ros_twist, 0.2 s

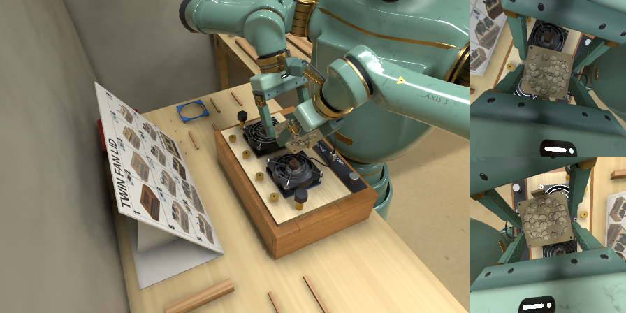R 411 -13 211, 7 41 -91, 99 -17 0, 91. L 417 24 213, -8 -50 -86, -99 16 0, 91. Base. Camera 843 323 660, -44 -55 -71, -74 67 -6

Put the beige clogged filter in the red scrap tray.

right_twist: {linear: {x: 0.000, y: 0.000, z: 0.000}, angular: {x: 0.00, y: 0.00, z: 0.00}}
right_gripper: {position: 0.081}
left_twist: {linear: {x: 0.000, y: 0.000, z: 0.000}, angular: {x: 0.00, y: 0.00, z: 0.00}}
left_gripper: {position: 0.107}
cmd_vel: {linear: {x: 0.000, y: 0.000}, angular: {z: 0.00}}
